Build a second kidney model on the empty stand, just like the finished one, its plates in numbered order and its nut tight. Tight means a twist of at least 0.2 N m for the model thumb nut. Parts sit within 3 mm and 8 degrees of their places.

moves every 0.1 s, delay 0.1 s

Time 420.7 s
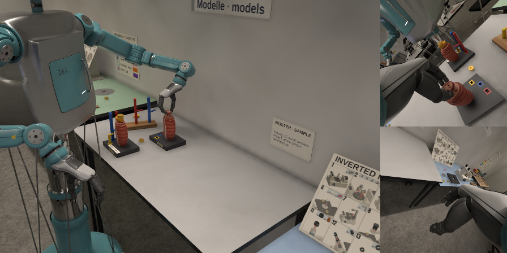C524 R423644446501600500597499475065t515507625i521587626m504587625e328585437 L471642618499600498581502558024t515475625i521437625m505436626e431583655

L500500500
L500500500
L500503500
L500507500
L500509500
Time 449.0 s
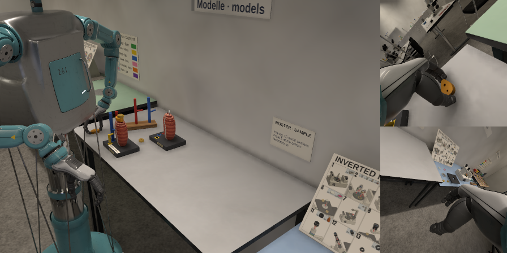C524 R423644446501600500597499475065t515507625i521587626m504587625e328586438 L369684650500600500579500561048t515487624i522423625m504426625e394569685

Lt500495500i500505500m500504500
Lt500495500i500505500m500504500
Lt500495500i500506500m500504500
Lt500499500m500499500
Lt500497500i499502500m501500500
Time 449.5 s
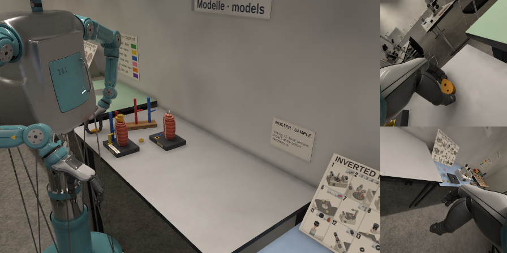C524 R423644446501600500597499475065t515507625i521587626m504587625e328586438 L369684650499600500579501561042t515486625i522427626m504429625e394569685

Lt500493499i499504499m500501500
Lt500491499m500502500
Li500505499m500503499
hold
Li500506499
L501501500
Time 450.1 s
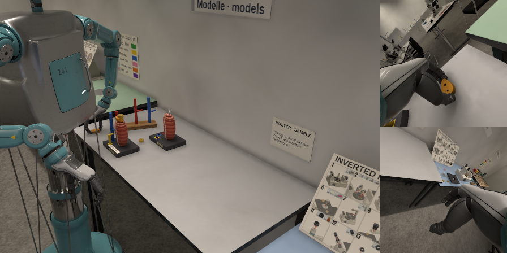C524 R423644446501600500597499475065t515507625i521587626m504587625e328586438 L369684650500600500579500561041t515484624i521427625m504430625e394569685

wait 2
L501500500
L501499501
L500498501
L499496500
L499495499
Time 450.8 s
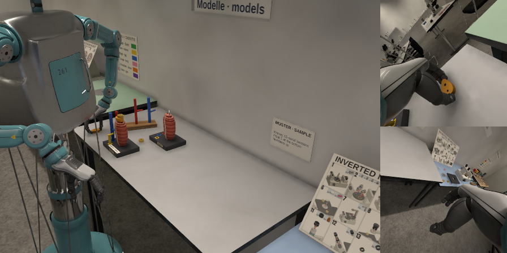C524 R423644446501600500597499475065t515507625i521587626m504587625e328586438 L370683650500600500579500561040t515484624i522428625m504430625e395568685

L500494500
L500493500
L500493500
L500495500
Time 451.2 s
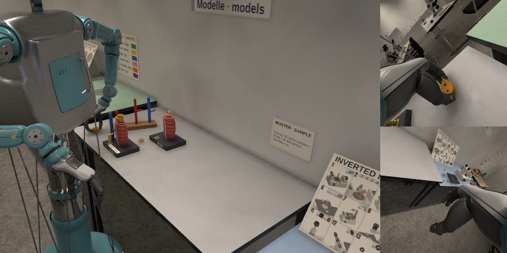C524 R423644446501600500597499475065t515507625i521587626m504587625e328586438 L369681650500600500579500561040t515484624i522428625m504430625e395566686

L500497500
L500498500
hold
hold
